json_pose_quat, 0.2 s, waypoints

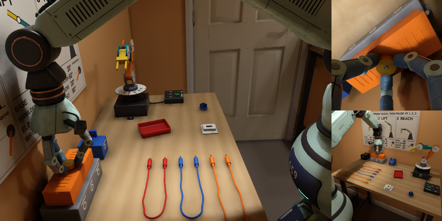R 608 55 102, 0 0 -100, 93 37 0, 22, tips 0 -20 146, 16 9 145, -16 9 145. Base. Camera 371 509 433, 3 -90 -43, -100 0 -6
{"arm": {"position": [0.608, 0.055, 0.102], "rotation": [0.001, -0.562, -0.827, 0.000], "gripper": 0.022, "thumb": [0.000, -0.020, 0.146], "index": [0.016, 0.009, 0.145], "middle": [-0.016, 0.009, 0.145]}, "base": [0.000, 0.000, 0.000]}

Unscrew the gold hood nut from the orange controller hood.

{"arm": {"position": [0.609, 0.056, 0.103], "rotation": [0.001, -0.500, -0.866, 0.000], "gripper": 0.024, "thumb": [0.000, -0.022, 0.146], "index": [0.018, 0.010, 0.146], "middle": [-0.018, 0.010, 0.146]}, "base": [0.000, 0.001, 0.000]}
